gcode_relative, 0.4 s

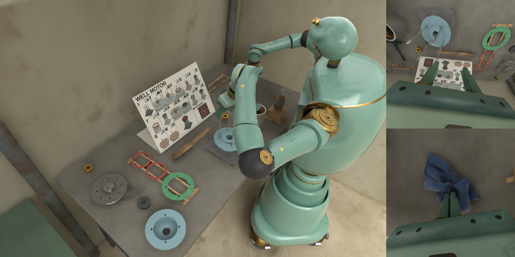R 459 -400 32, 0 0 -100, 97 -23 0, 2. L 407 239 303, 31 -15 -94, 42 91 0, 55. Base. Camera 182 960 952, 32 -63 -70, -90 -44 -1

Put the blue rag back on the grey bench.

T1 G91 G1 X-0.1 Y-0.3 Z-0.1 A0.0 B0.0 C0.0 S42.3
